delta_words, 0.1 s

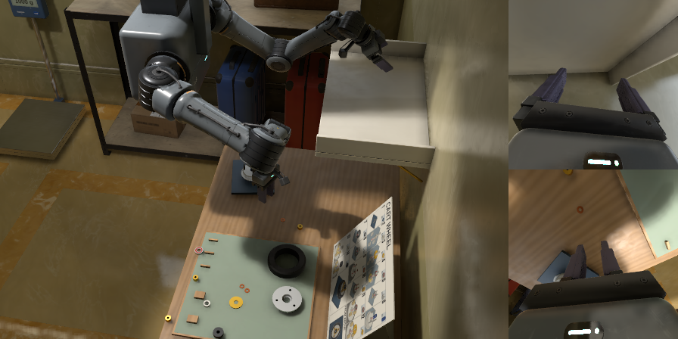R 18 1352 1296, 0 100 0, -61 0 -80, 30. L 425 997 1600, 65 71 27, -5 -31 95, 94. Base. Camera 1459, -1 69 73, 100 2 0

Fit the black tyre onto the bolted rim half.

R right 22 down 3 near 46 cw 1 L right 0 tipaway 0 B500500500
